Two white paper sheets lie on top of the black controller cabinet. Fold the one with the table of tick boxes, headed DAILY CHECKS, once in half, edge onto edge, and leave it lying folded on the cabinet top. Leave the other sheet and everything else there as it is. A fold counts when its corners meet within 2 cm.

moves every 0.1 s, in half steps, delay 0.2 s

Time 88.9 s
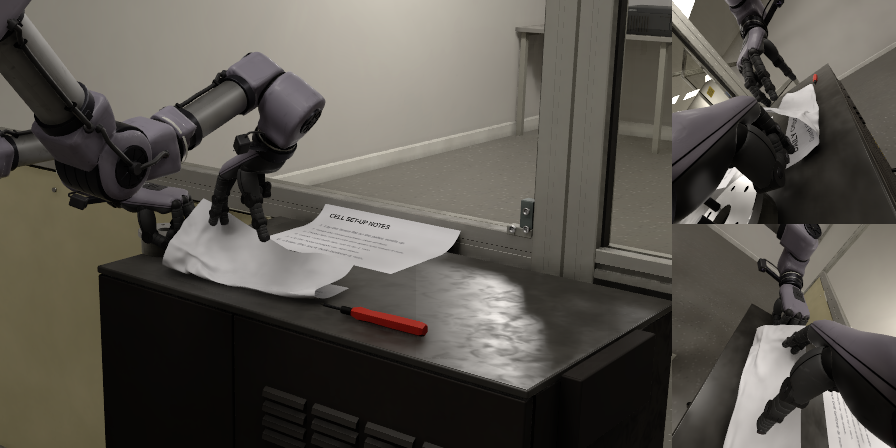C515 R464614663498600501436498577096t515488623i526606624m505606626r489540566l473538560e429571587 L439629682544588485416547528000t521456580i520453625m505457574r489460566l473462560e352579637

R498542499500494500500 L500502500
R497538497500494500500
R498534499501494498500
R498526499 Li500499500
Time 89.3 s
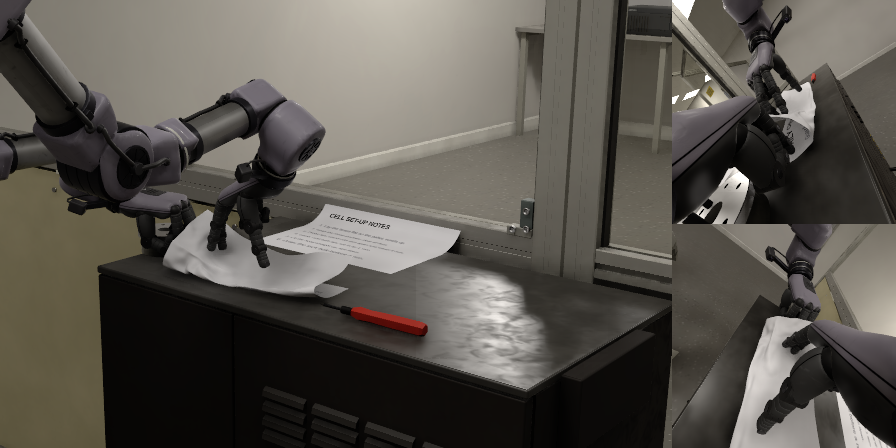C515 R463623663498600501433498574096t515488623i526606624m505606626r489540566l473538560e430571587 L439631682545588485416547528000t521456580i520454624m505457574r489460566l473462560e352579637

R498520499500496500500
R498518499 Li500498501
R501514498
Li500497501
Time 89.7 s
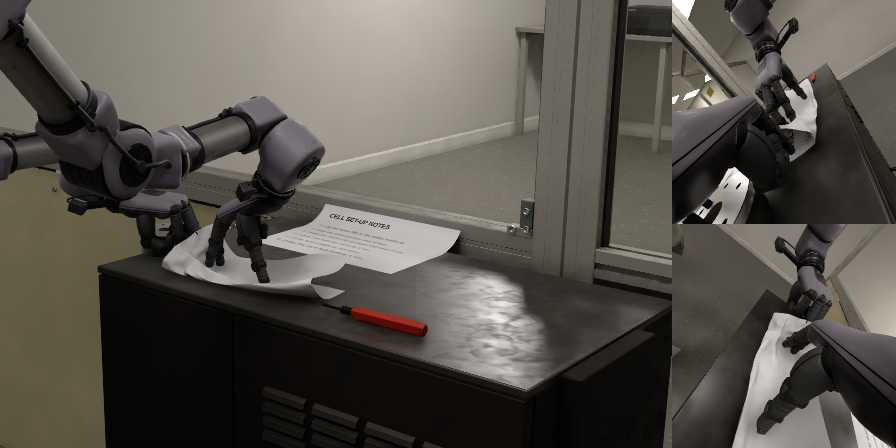C515 R463629663499600501430498571096t515488623i526606624m505606626r489540566l473538560e431570587 L439631682545588485416547528000t521456580i520454624m505457574r489460566l473462560e352579637

hold
Rm500501499
R498502499
Ri500499500
L500502500
Rt500501500i500499500 Li500497501
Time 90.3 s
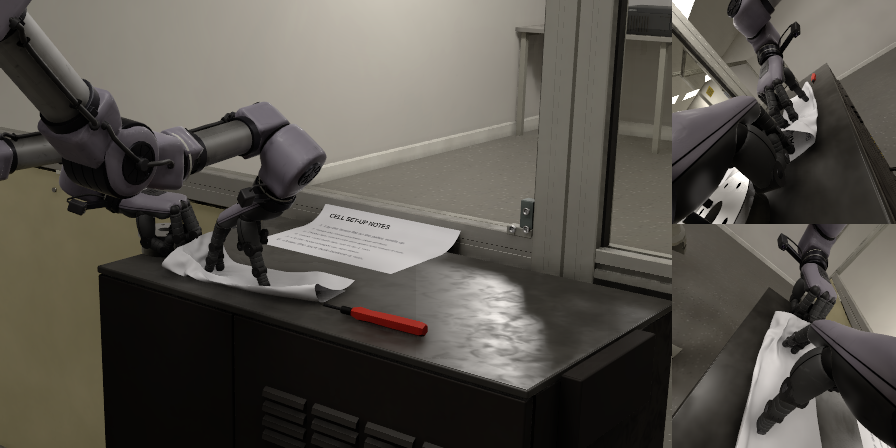C515 R463630662499600501430498571096t515487623i526606624m505607625r489540566l473538560e431570587 L439631682544588485416547528000t521456580i520453624m505457574r489460566l473462560e352579637

hold
Ri500503499
hold
Rt499500499i500505498
R495500496500498500500t499497498
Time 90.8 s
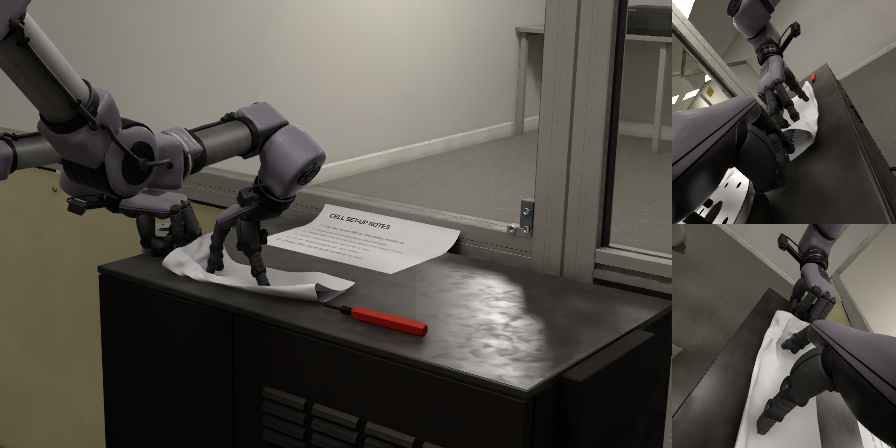C515 R463630662499600501430498571096t515488622i526603625m505607625r489540566l473538560e431570587 L439631682544588485416547528000t521456580i520453625m505457574r489460566l473462560e352579637

R492500494500496500500i500505498
R491500492500494500500t500499501
R492500494500494500500t500502502i501506498
R492502494500494500500
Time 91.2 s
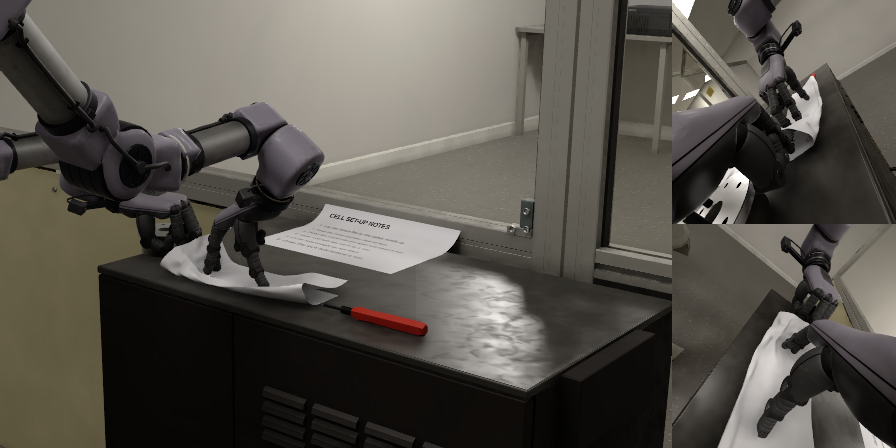C515 R462630661499600501428498570096t515485621i526604625m505607625r489540566l473538560e431571587 L439631682544588485416547528000t521456580i520452625m505457574r489460566l473462560e352579637

R492502494 Li500499500
R491500492500496500500
R492500491500494500500 Li500498500
R492502491 Li500497501
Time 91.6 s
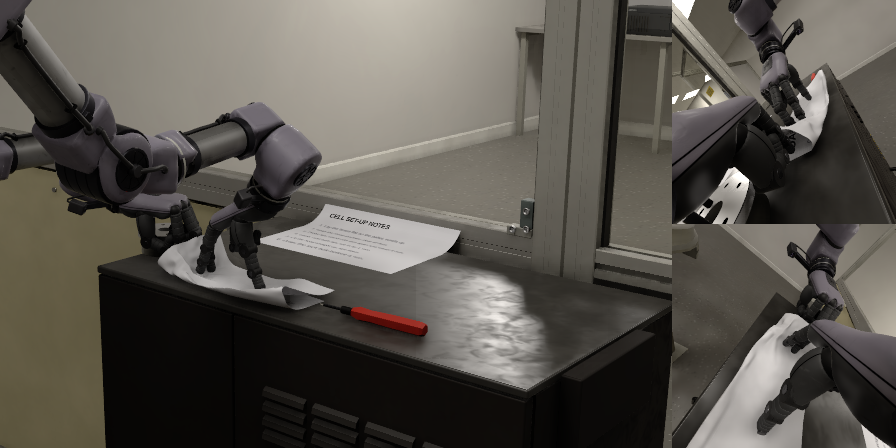C515 R460630660499600501426498567096t515487623i526609623m505607625r489540566l473538560e429572586 L439631682545588485416547528000t521456580i520454624m505457574r489460566l473462560e352579637

R492502494498496499500t500501500i500499500 Li500496501
Ri500498501
R498500499500498500500m500499501
Ri500498501 Li500496501
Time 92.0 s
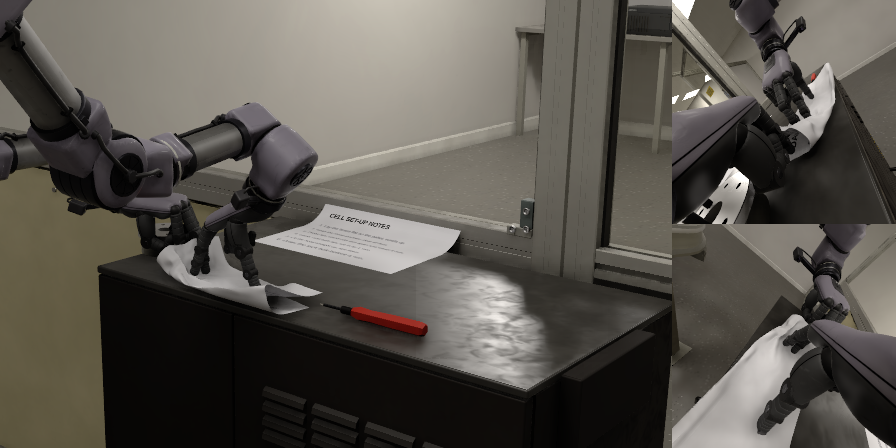C515 R459630659499600501424499565096t515488623i526608623m505607625r489540566l473538560e428573585 L439631682544588485416547528000t521456580i520453624m505457574r489460566l473462560e352579637

Ri500498501
Ri500497501 Li500495501
hold
R502500501498502499500
R505500507497504497500 Li500495501
R508500509497506497500i500501500 Li501494501
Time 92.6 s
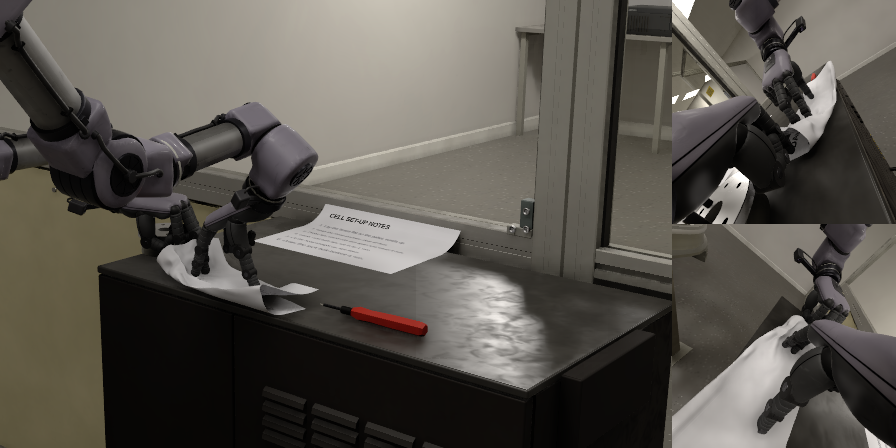C515 R459630659499600501424498565096t515488623i526605625m505606626r489540566l473538560e428573585 L439631682544588485416547528000t521456580i520453624m505457574r489460566l473462560e352579637

R509500511497506497500
R511500509497506497500 Li501494502
R509498511497508497500 Li501493502
R509498511498508496500m500499500 Li500495501
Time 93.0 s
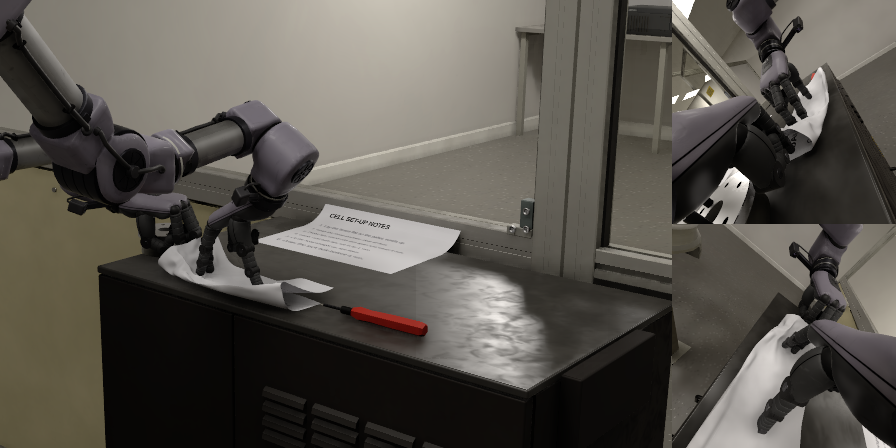C515 R461630660500600499426501568096t515488623i526605625m505607625r489540566l473538560e429571587 L439631682544588485416547528000t521456580i520452625m505457574r489460566l473462560e352579637

R509498511498506496500i500502499 Li500497500
R506490505502506501500
R503476500508508506500 Li500496501
R502468494511508509500 Li500497500
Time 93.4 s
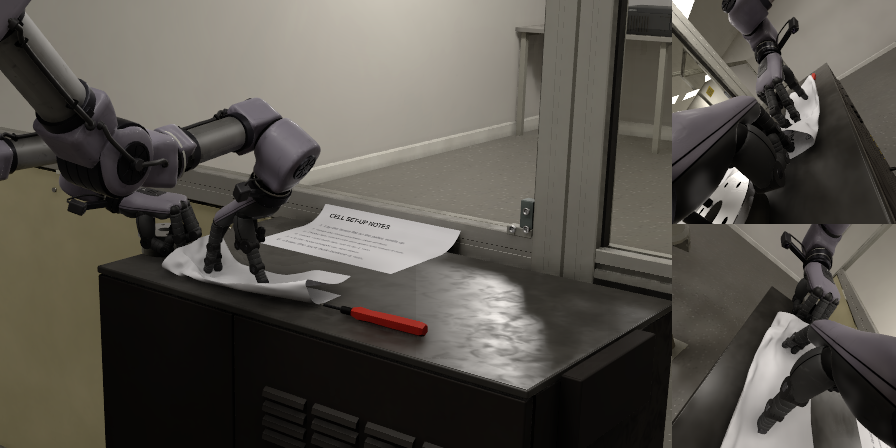C515 R463629663502600498430503571096t515488623i526604625m505606625r489540566l473538560e430570588 L439631682544588485416547528000t521456580i521451625m505457574r489460566l473462560e352579637

R502464494512508510500i500503499 Li500496501
R503476497508506509500
R500492500503502505500 Li500497500
R499498502 Li500496501
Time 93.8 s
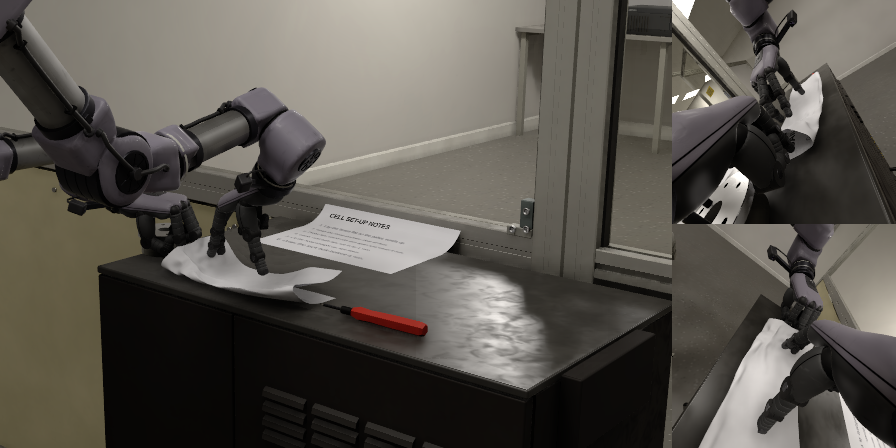C515 R463622662496600506435493575096t515488623i526603625m505606625r489540566l473538560e430573584 L439631682545588485416547528000t521456580i521451625m505457574r489460566l473462560e352579637

Li500497500
Li500496501
hold
R498498496500504497500
R489492488498514496500
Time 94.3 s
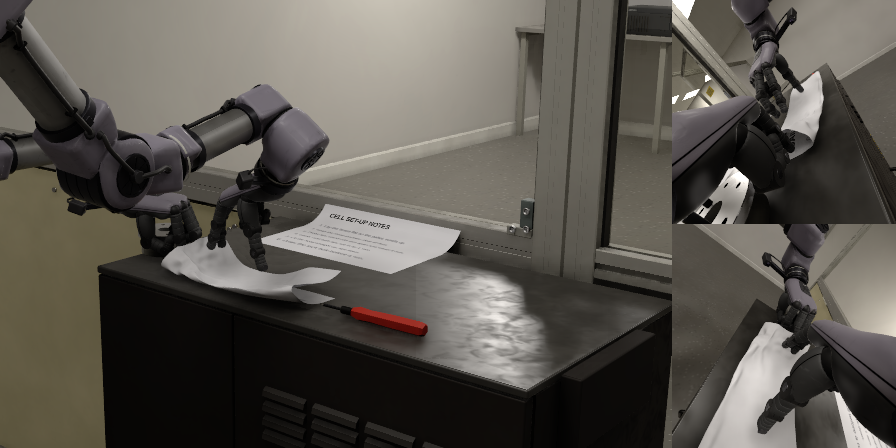C515 R463621662494600507435491575096t515488623i526604625m505606625r489540566l473538560e431573584 L439631682545588485416547528000t521456580i521451625m505457574r489460566l473462560e352579637

R481488479500524494500 Li500497500
R484494476504530498500
R490506478510530501500
R496516483514524502500
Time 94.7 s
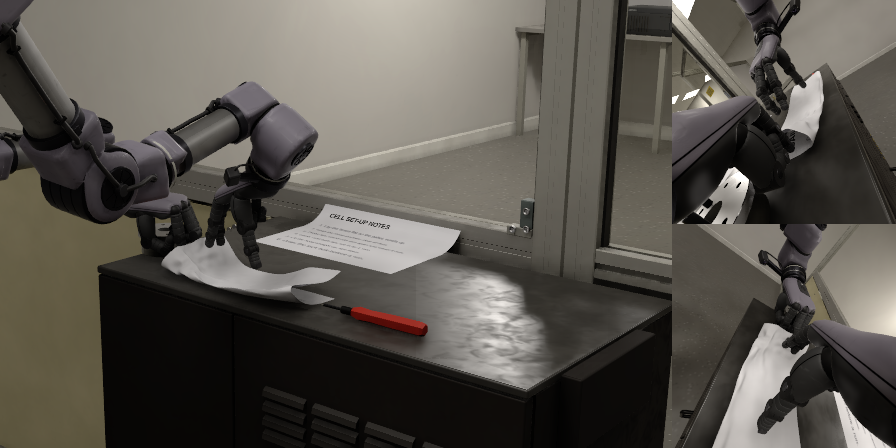C515 R461620659498600507445493583096t515488623i526604625m505606625r489540566l473538560e422580578 L439631682544588485416547528000t521456580i521451625m505457574r489460566l473462560e352579637

R498526490516518503500
R501530496512510505500 Li500496501
R500532497506502502500
R500528500497500497500
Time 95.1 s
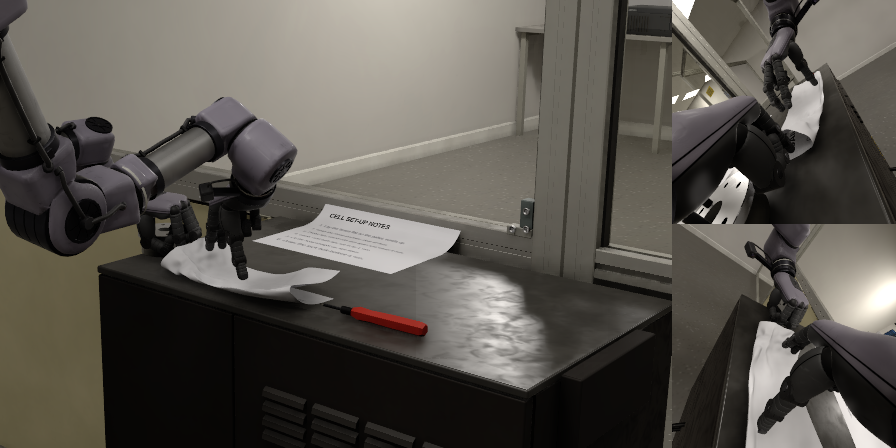C515 R460624657498598517460483590096t515488623i526605625m505606625r489540566l473538560e418585570 L439631682545588485416547528000t521456580i521451625m505457574r489460566l473462560e352579637

R499524502490500494500 Li500495501
R497518503484498491500
R496514502482498493500t500500501
R497510500488498495500
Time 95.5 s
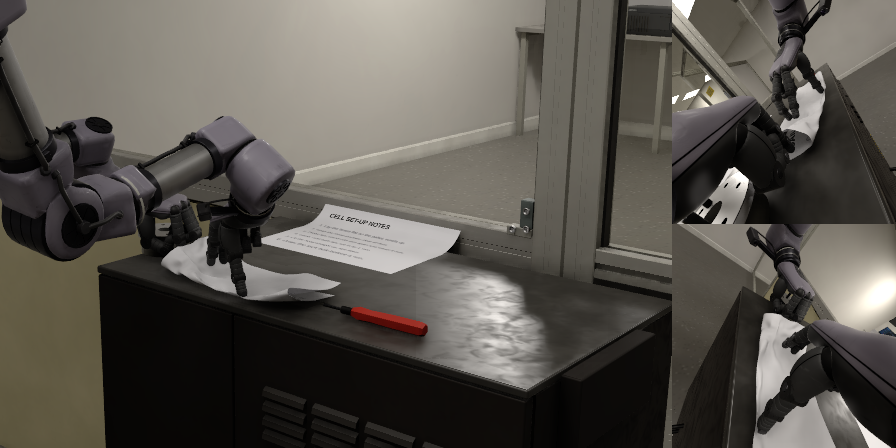C515 R460629657500599514459488591096t515488622i526605625m505606625r489540566l473538560e417584572 L439631682544588485416547528000t521456580i521451625m505457574r489460566l473462560e352579637

hold
hold
hold
hold
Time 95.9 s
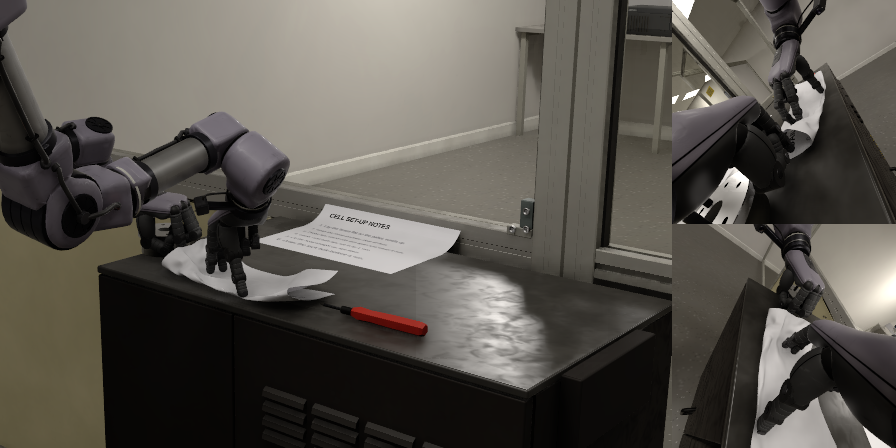C515 R460630657503600506458496591096t515487623i526605625m505606625r489540566l473538560e416582575 L439631682544588485416547528000t521456580i521450625m505457574r489460566l473462560e352579637

Rt501501500
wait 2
R498506499
R497506497500496500500t500500499
R495506496499492502500t500498499
R495506496499490502500t500496498
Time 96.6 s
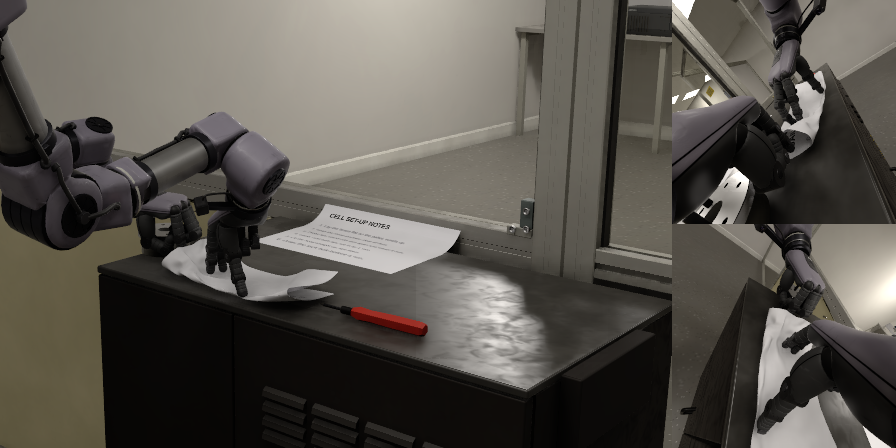C515 R460630657503600506458496591096t515488622i526605625m505606625r489540566l473538560e416582575 L439631682544588485416547528000t521456580i521451625m505457574r489460566l473462560e352579637

R495504493500488500500
R494504495502488501500
R494504495502488501500
R494502495500488500500 Li500495501
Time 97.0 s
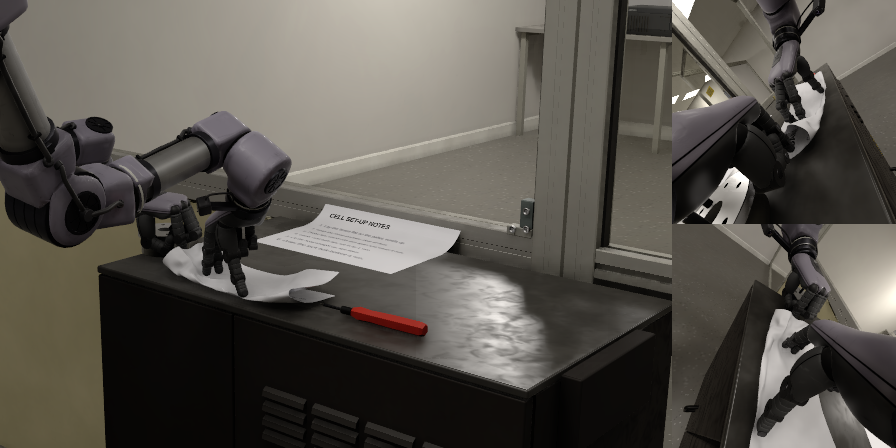C515 R459630656503600506451497587096t515485621i526605625m505606625r489540566l473538560e418582576 L439631682545588485416547528000t521456580i521450625m505457574r489460566l473462560e352579637

R494502495500488500500i500502499 Li500496501
R494502495500488500500
R497502495500490500500i500503499m500501500
Li500497500
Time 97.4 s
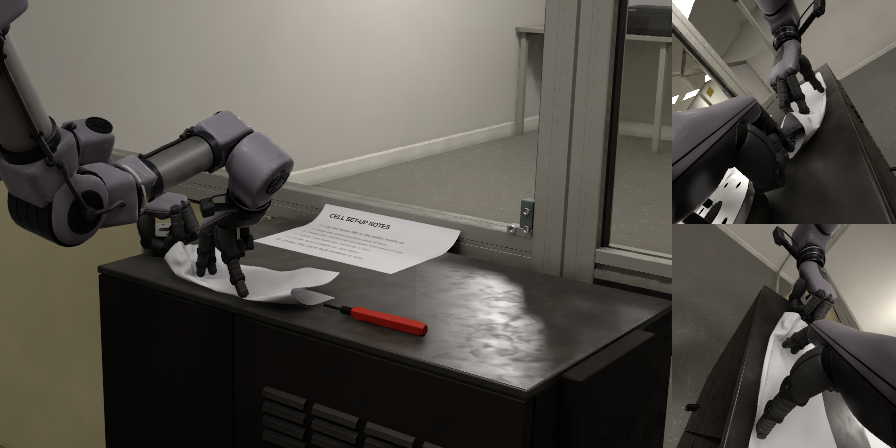C515 R458630656503600506444496583096t515484621i526604625m505606625r489540566l473538560e418582576 L439631682544588485416547528000t521456580i521450625m505457574r489460566l473462560e352579637

Ri500504499
Rt499500500
hold
Ri500503499
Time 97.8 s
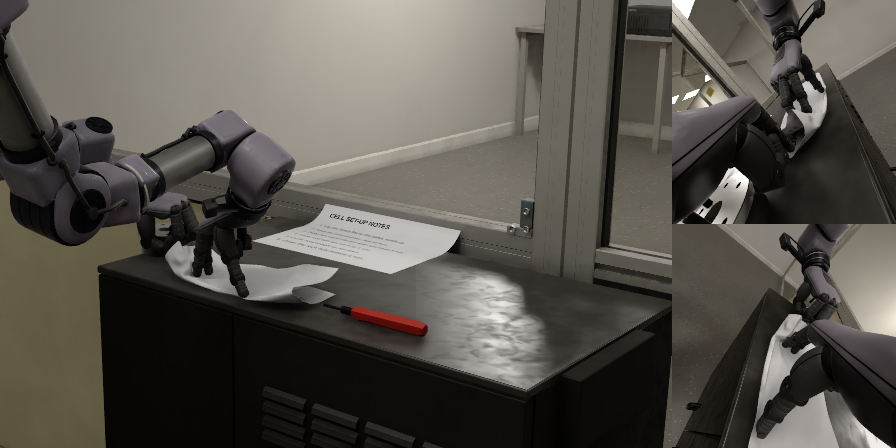C515 R457630655503600506442497581096t515485621i526606624m505607625r489540566l473538560e419581576 L439631682545588485416547528000t521456580i521451625m505457574r489460566l473462560e352579637

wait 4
R498502499504498501500
R497500497506496502500
R495500496506492502500
R495500496504490501500i500501500
R497502495503490503500
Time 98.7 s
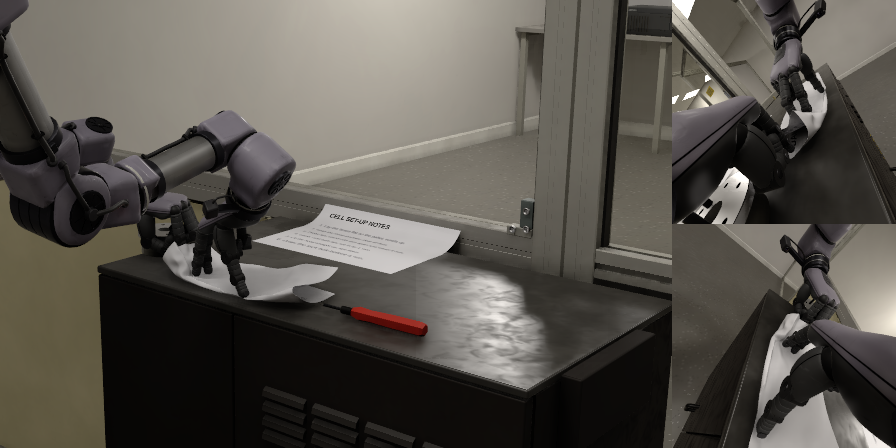C515 R457630655502600509440494580096t515485621i526606624m505607625r489540566l473538560e419582575 L439631682545588485416547528000t521456580i521451625m505457574r489460566l473462560e352579637

R495502493502488501500
R494502495500488500500
R494504495500488500500
R497502497500492503500
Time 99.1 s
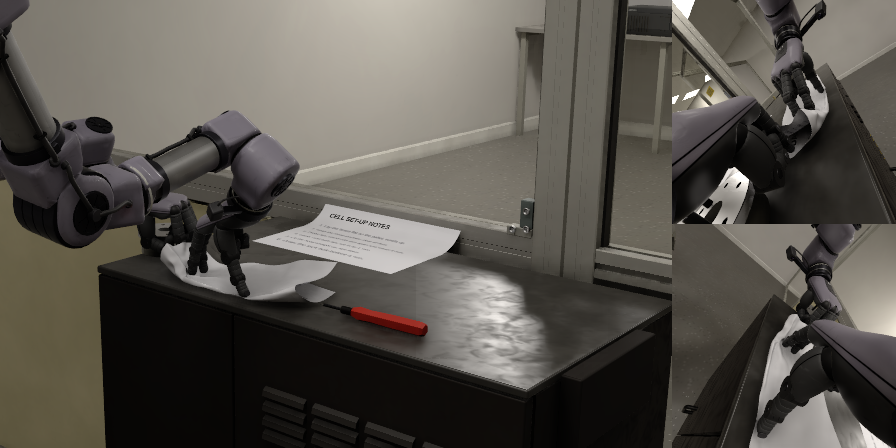C515 R456630654501599510434493575096t514486621i526607624m505607625r489540566l473538560e420582575 L439631682545588485416547528000t521456580i521451625m505457574r489460566l473462560e352579637

R498502499
hold
Ri500500501 Li500496501
hold
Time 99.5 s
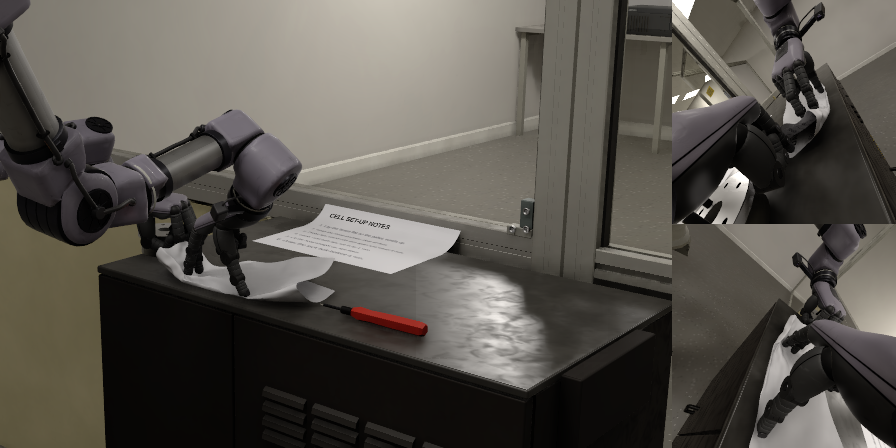C515 R456630654500599510431492572096t514485621i526606624m505607625r489540566l473538560e421581575 L439631682545588485416547528000t521456580i521451625m505457574r489460566l473462560e352579637

R497504497500496500500
R495504496500492500500
R497502495501490498500
R497502495501490496500
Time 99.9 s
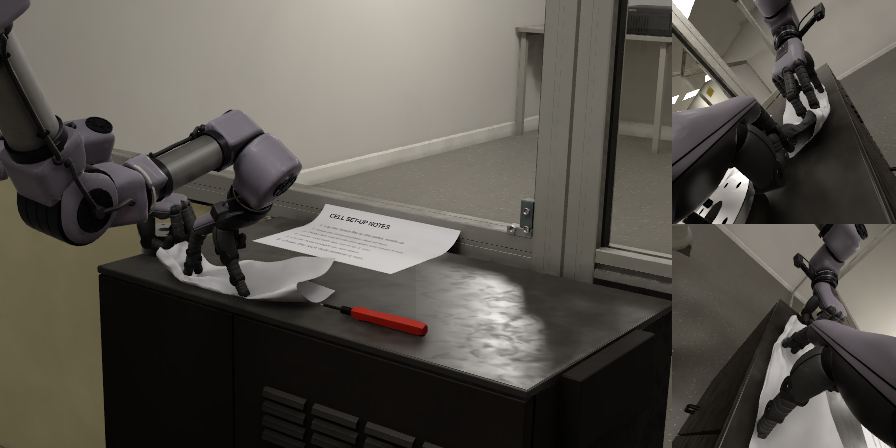C515 R455630654500599510429493570096t514485621i526605625m505607625r489540566l473538560e421581576 L439631682545588485416547528000t521456580i521450625m505457574r489460566l473462560e352579637

R495506496498492493500
R496506499495496488500t501499500
R496506499495498491500 L496496499
Ri500502499 L490486499
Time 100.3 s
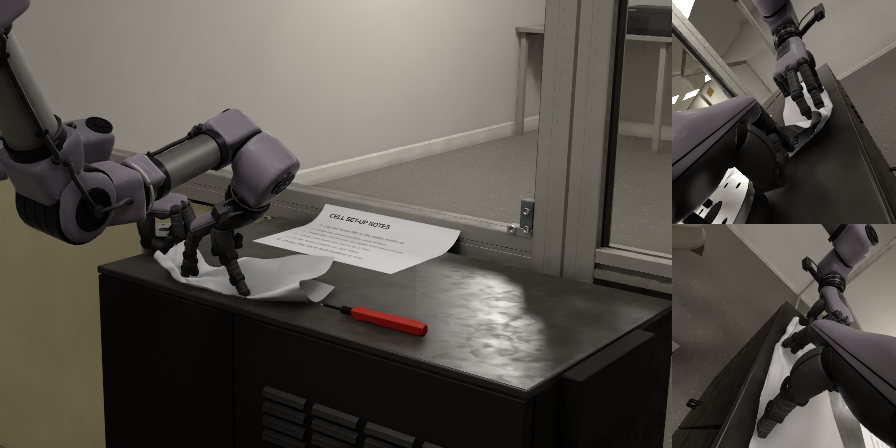C515 R455630653505599509425497567096t515485621i526605625m505607625r489540566l473538560e419581577 L439631682545588485416547528000t521456580i521450625m505457574r489460566l473462560e352579637

Rt500499499 L477476499500502497500i500497500
R498504499498500499500 L466472500498504496500i500501500
L461462493496508492500i500502500
L464446483496514489500
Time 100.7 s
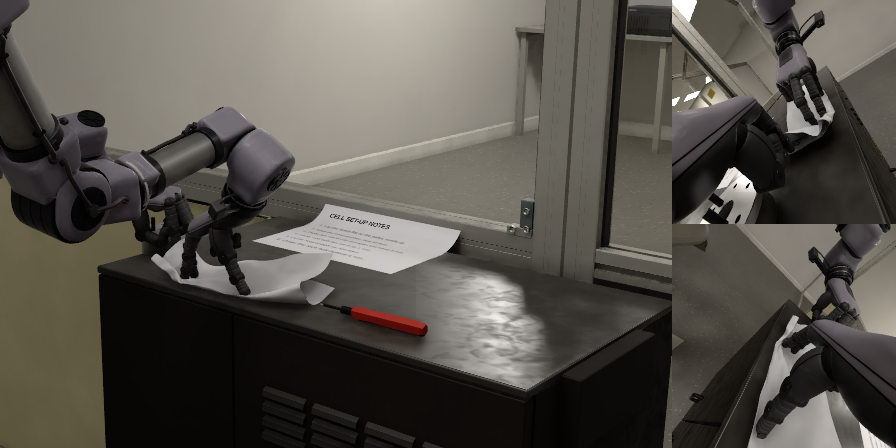C515 R455630653506599509425499566096t515484620i526605625m505607625r489540566l473538560e418581577 L435626682546588484417548529000t521456580i520452625m505457574r489460566l473462560e348581635

L477448465493516489500
Ri500503499 L496462449493516489500
L504478454495512491500
L504492477
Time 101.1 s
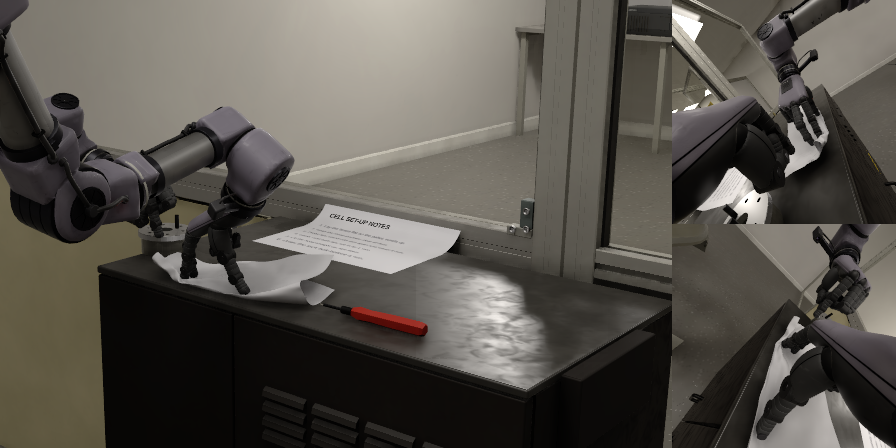C515 R455630653506599509425499566096t515484620i526605625m505607625r489540566l473538560e418581577 L430616675550583477425555535000t521456580i520454624m505457574r489460566l473462560e343584633

Rm500499500 L500498494
hold
Rm500498500
L500500500
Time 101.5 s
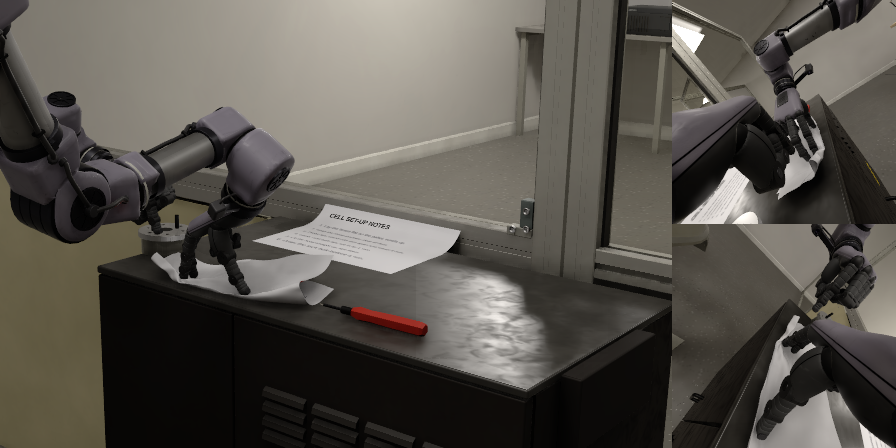C515 R455630653506599508425499566096t515484620i526607624m505608625r489540566l473538560e418581577 L431615672551582475427557536000t521456580i520454624m505457574r489460566l473462560e342585631

R497502500497500497500i500499500
R496498502486500491500
R498492506479502488500
R507494511485504490500t500503503m500498501
R517498517492506494500
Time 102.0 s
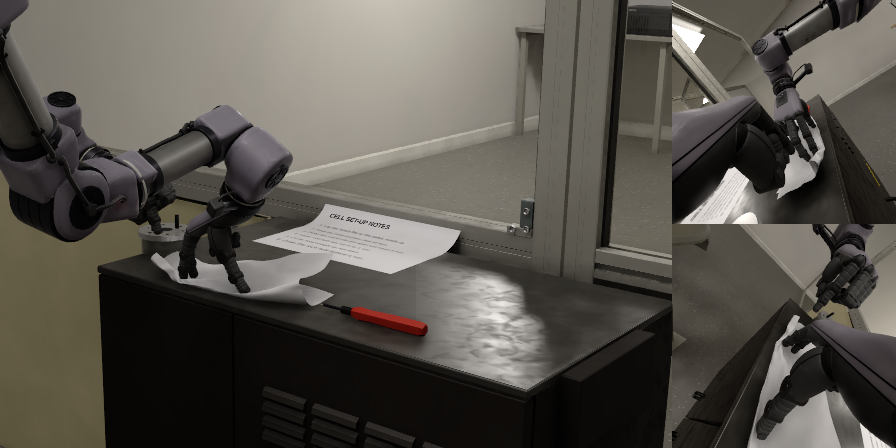C515 R455629653510599503425505566096t515484620i526607624m505607625r489540566l473538560e417579581 L431615672551582475427557536000t521456580i520454624m505457574r489460566l473462560e343585631

R523500519494506495500t500503502
R523500522494504495500i500499501
R523500522495504493500
R523502522495506493500
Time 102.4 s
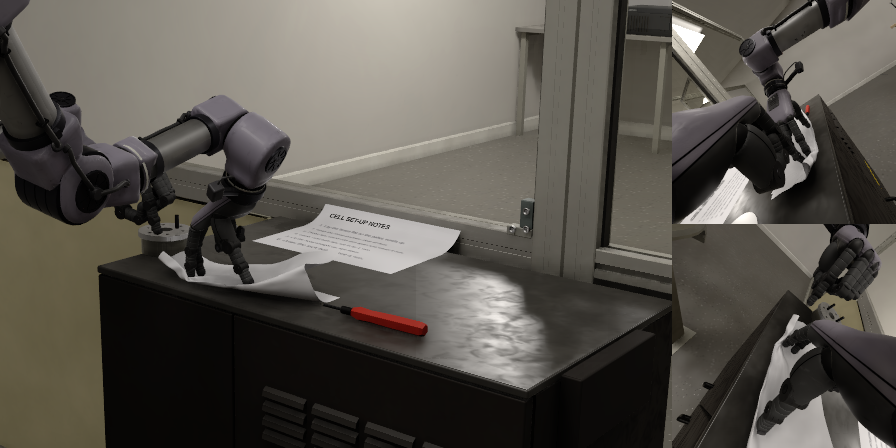C515 R458628657513599497428512568096t515488623i526606624m505606625r489540566l473538560e420575585 L431615672551582475427557536000t521456580i520454624m505457574r489460566l473462560e343585631

R523502522497506495500
R521502518497506495500
R512502507505504491500m500500501
R501502498514502486500
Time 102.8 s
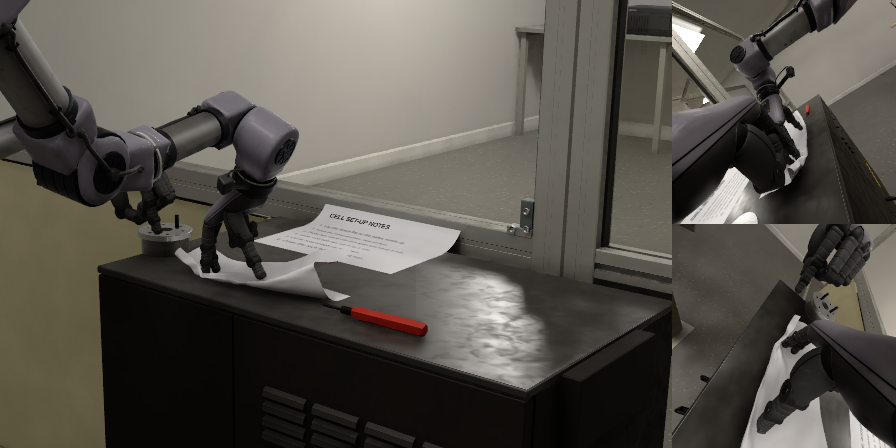C515 R463628662516599494430515570096t515488623i526605624m505606625r489540566l473538560e424571589 L431615672551582475427557536000t521456580i520454624m505457574r489460566l473462560e342585631

R495502493517500483500
R494500495516500484500
R497500497509500489500
Rm500501499
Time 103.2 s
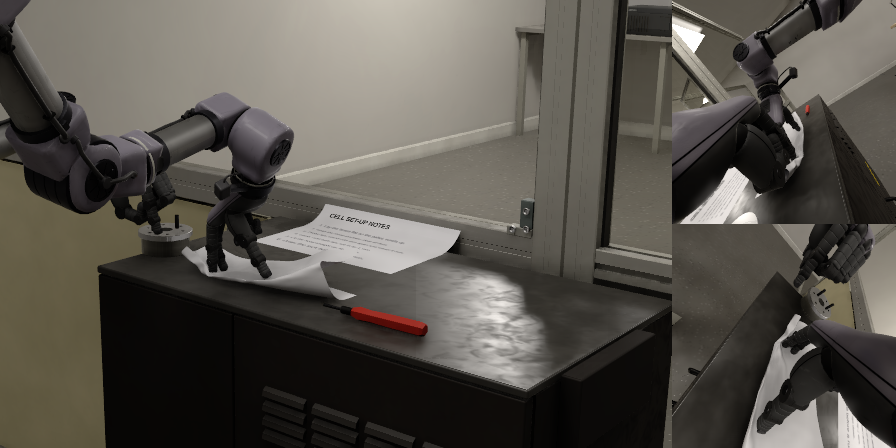C515 R464627662525597504432515572096t515488623i526606624m505606626r489540566l473538560e417576585 L431615672551582474427557536000t521456580i520454624m505457574r489460566l473462560e343585631

hold
hold
hold
hold
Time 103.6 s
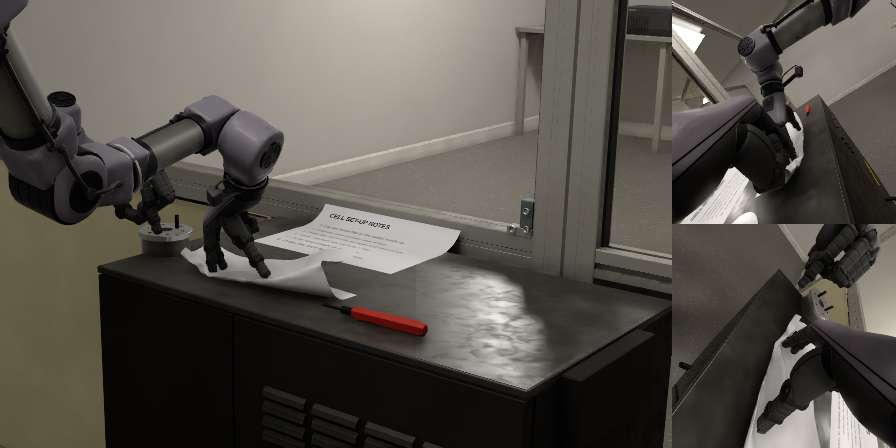C515 R463627662528596506433515573096t515488623i526606624m505607625r489540566l473538560e416577584 L431615672551582475427557536000t521456580i520454624m505457574r489460566l473462560e343585631

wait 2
Ri500499500
R502502501499500502500 L509502508
R503504503494500510500i500499500 L534508531
R506506502489500517500i500498500 L554512551
R507506504489500517500i500497501 L561520549
R504506501488500514500i500496501 L550532531
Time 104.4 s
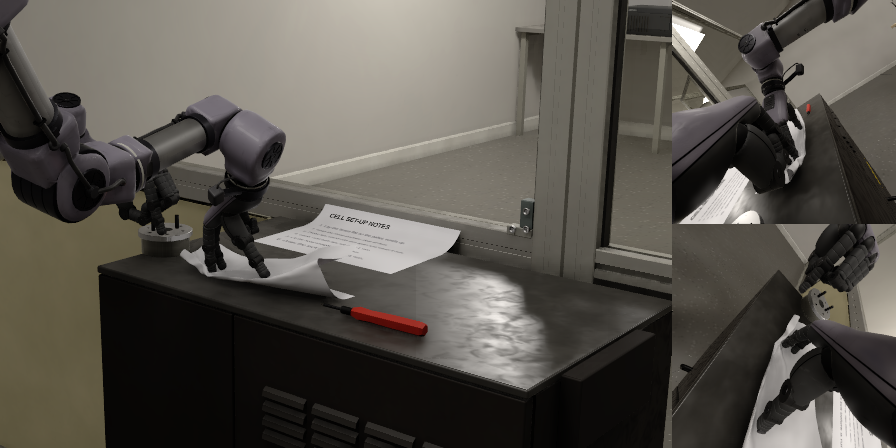C515 R463628662523597504432513572096t515488623i526605624m505607625r489540566l473538560e420575586 L435616676551582474427558536000t521456580i520454624m505457574r489460566l473462560e349580638

R501504498494500508500i499495502 L528538508
Ri499494502 L508536494
Ri499494501 L490526481
Ri499494501 L484516476
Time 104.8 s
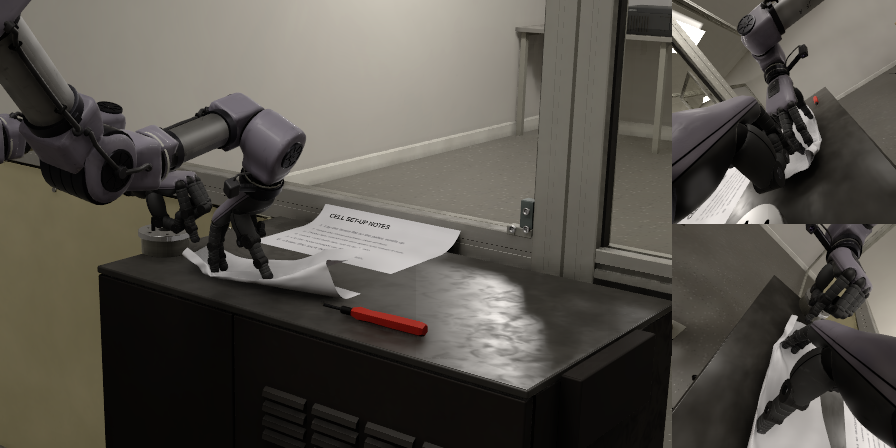C515 R464628663514599498431511572096t515488623i526602625m505606625r489540566l473538560e425572588 L444622682552582474427558536000t521456580i520454624m505457574r489460566l473462560e356571646

L479516475
Ri500495501 L480516480
L482518485
L486518488
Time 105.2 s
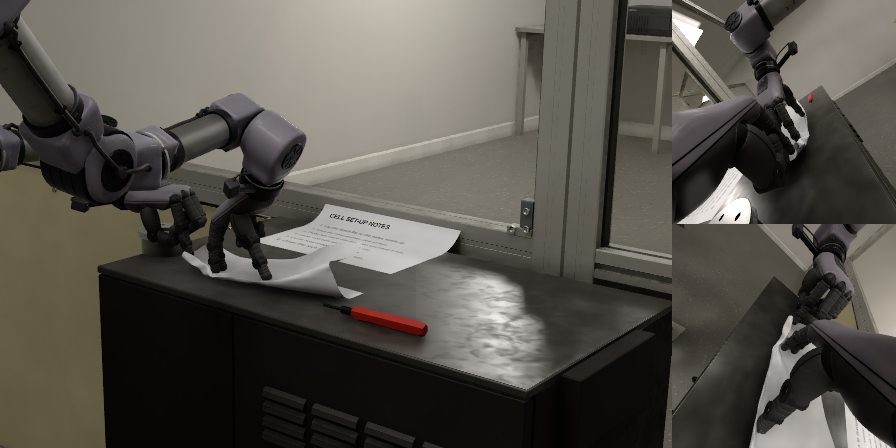C515 R464628662514599498431511572096t515488623i525598626m505606625r489540566l473538560e425572588 L441626677552582475427557536000t521456580i520454624m505457574r489460566l473462560e352577640

Ri500496501 L488518493i500498501
L490518494
R501504498
Ri500496501m500499501
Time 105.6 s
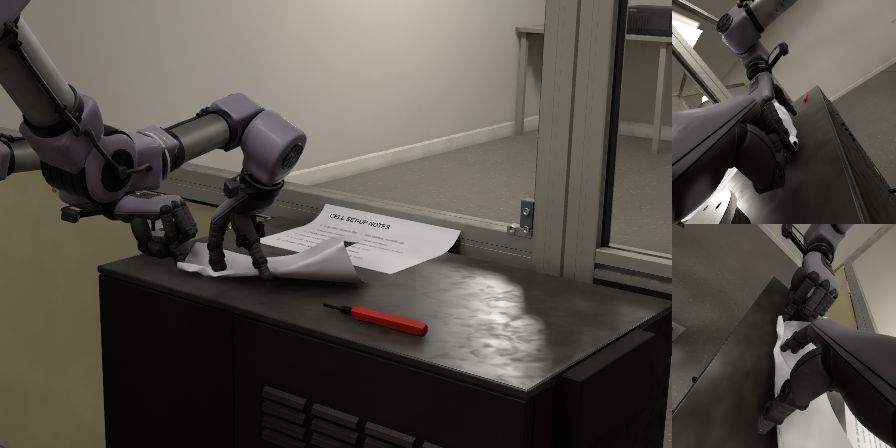C515 R464628662514599498431511572096t515488623i525596626m505607625r489540566l473538560e425572588 L438630675552582475427557536000t521456580i520453625m505457574r489460566l473462560e350579639

hold
hold
Li500502499
Ri500498501
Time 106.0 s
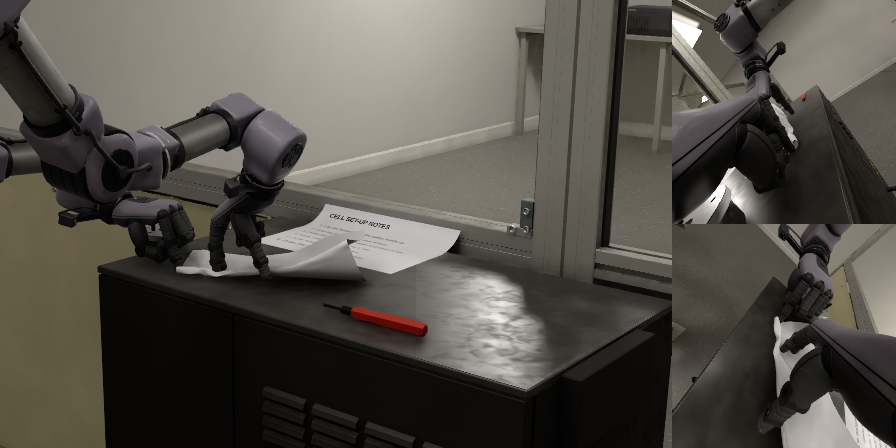C515 R464628663514599498431511571096t515488623i525595627m505606626r489540566l473538560e425572588 L438631675552582475427557536000t521456580i521451625m505457574r489460566l473462560e350579639

hold
Ri500498500 Li500504499
Ri500499500 Li500503499
Ri500501499m500500499
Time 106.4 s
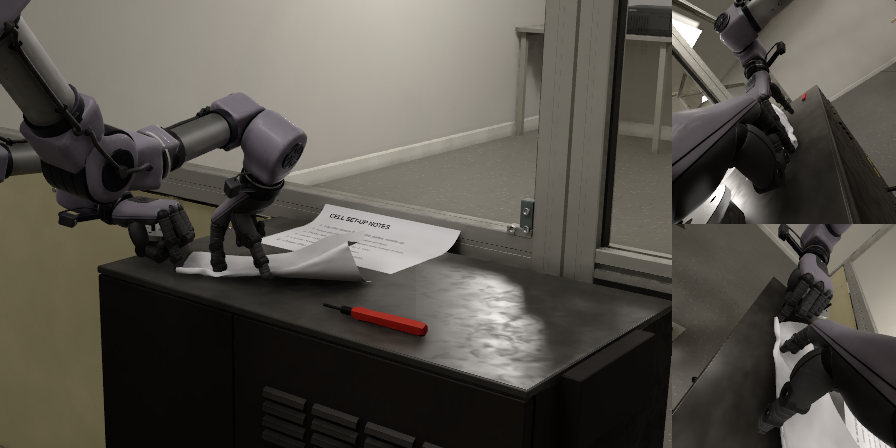C515 R464628662514599498431511571096t515488623i525595627m505606626r489540566l473538560e425572588 L438631675552582475427557536000t521456580i520452625m505457574r489460566l473462560e350579639

Ri500502499
L498502499i500503499
Ri500499501
Ri500498501 Li500502499
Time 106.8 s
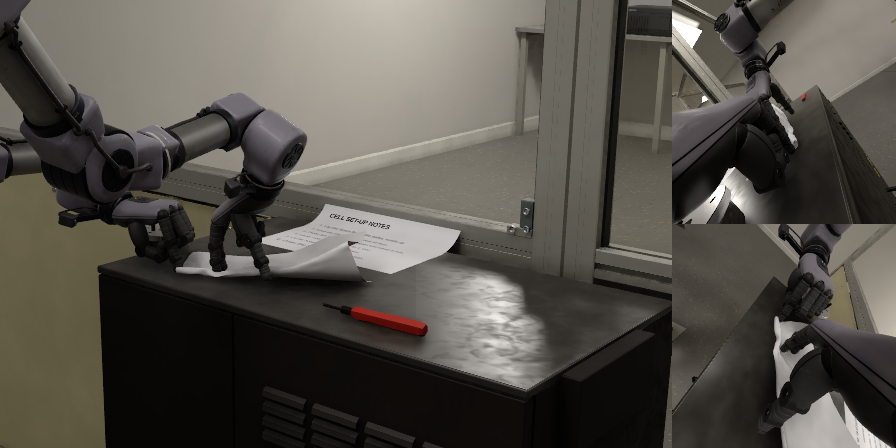C515 R464628662514599498431511571096t515488623i525597626m505606625r489540566l473538560e425572588 L438631675552582475427557536000t521456580i520453624m505457574r489460566l473462560e350579639

Ri500501500 Li500501500
hold
Ri500502499 Li500501500
hold
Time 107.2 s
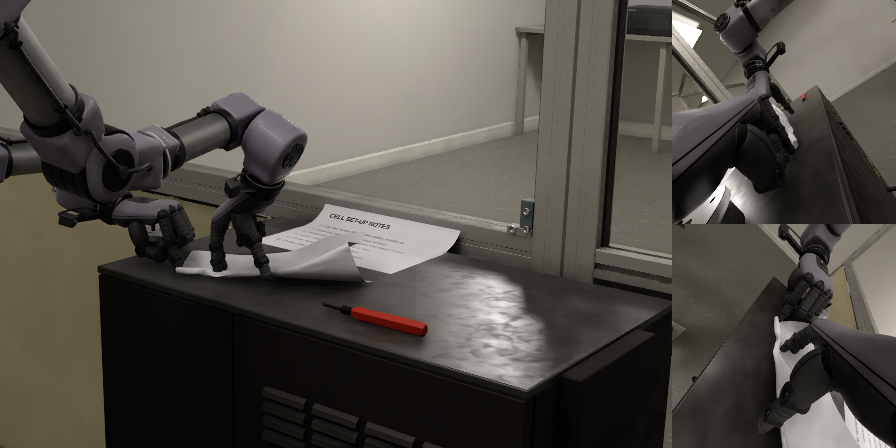C515 R464628662514599498431511571096t515488623i525597627m505606625r489540566l473538560e425572588 L438631675552582475427557536000t521456580i520453624m505457574r489460566l473462560e350579639

Ri500502499
hold
Ri500501500
Ri500500501
Ri500499501 Li500499500
Ri500499500
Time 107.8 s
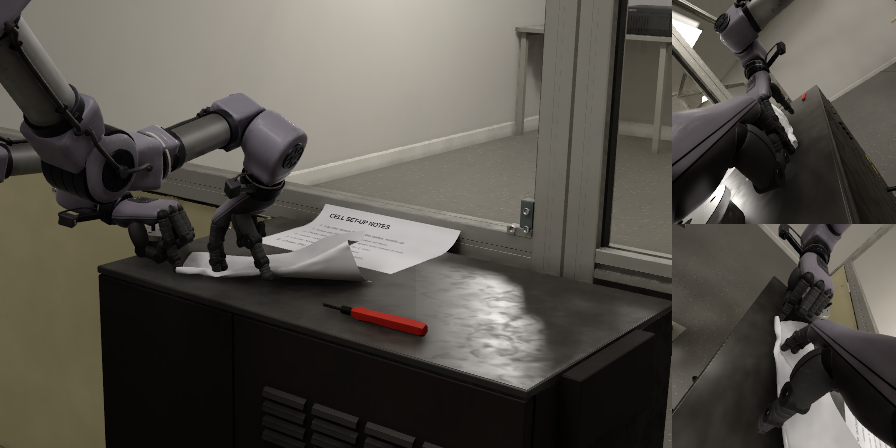C515 R464628662514599498431511571096t515488623i525598626m505606625r489540566l473538560e425572588 L438631675552582475427557536000t521456580i520454624m505457574r489460566l473462560e350579639

Ri500500499 L499496502
Ri500501499 L497482503i500499500
L499468510i500499500
Ri500500501 L506460515i500499500
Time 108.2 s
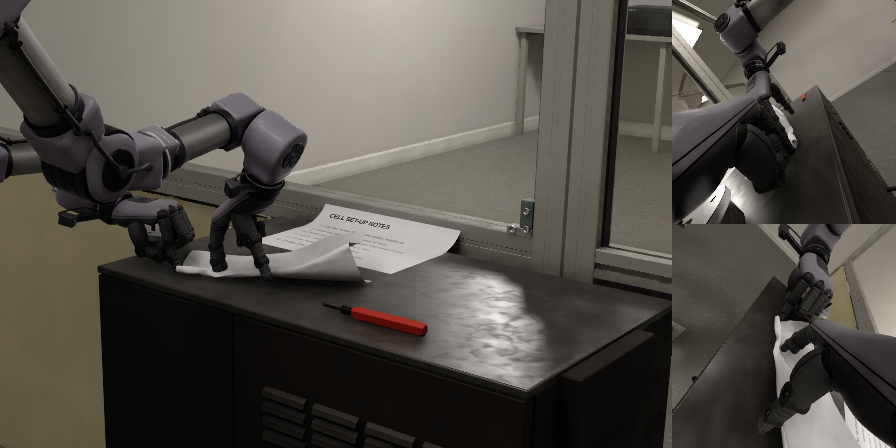C515 R464628662514599498431511572096t515488623i525597626m505606625r489540566l473538560e425572588 L438630675551582475427557536000t521457580i520455624m505457574r489460566l473462560e350579638

Ri500499501 L513456524
Ri500498501 L520456530i500499500
Ri500499500 L519464527
L513478516
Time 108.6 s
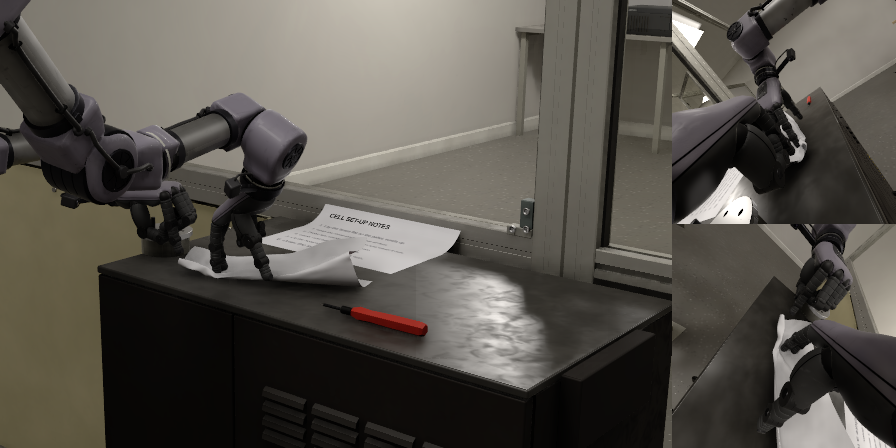C515 R464628662514599498431511572096t515488623i525597627m505606625r489540566l473538560e425572588 L439622679551582475427557536000t520457580i520456623m505457574r489460566l473462560e352577641

Ri500501499 Li500499500
hold
hold
Ri500499501
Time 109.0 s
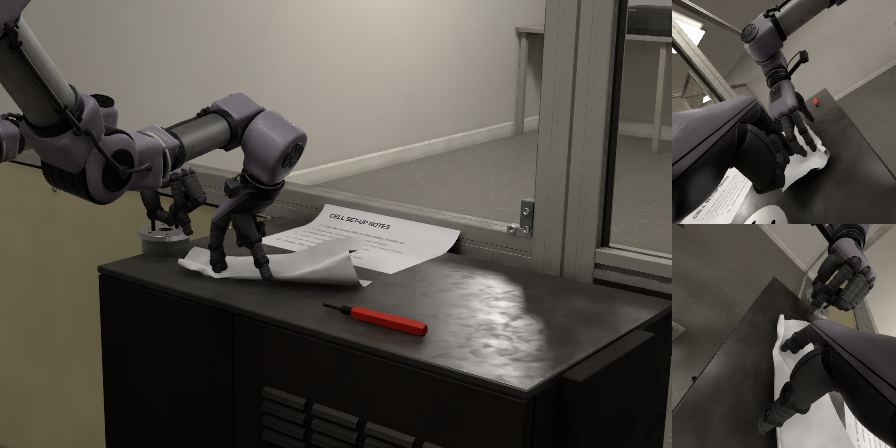C515 R464628662514599498431511572096t515488623i525597626m505606625r489540566l473538560e425572588 L442618682551582474427557536000t520457581i520456623m505457574r489460566l473462560e353575643

Ri499494502
hold
Ri500501500
Ri500504499
